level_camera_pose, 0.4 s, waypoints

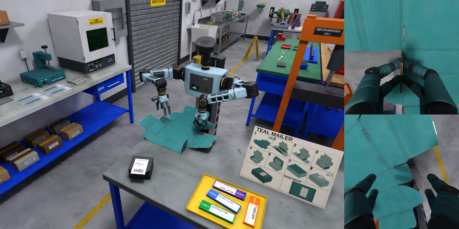R -48 847 1480, 9 99 -6, -53 10 84, 103, tips 19 -59 131, 19 60 131, -19 60 131, -19 -61 132. L 219 898 1337, -3 100 2, -87 -3 49, 0, tips 18 7 128, 19 -6 128, -19 -6 128, -19 7 128. Base. Camera 950, 1 51 86, 100 -2 0
R488712620509599494447510584103t500500500i500500500m500500500r500500500 L555725584497600502413497549000t500500500i500500500m500500500r500500500 B500500500

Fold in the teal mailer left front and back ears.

R489715621511599493435512575086t500509500i500491500m500490500r500511500 L555713584497600502413497549029t500522502i500478501m500478501r500522501
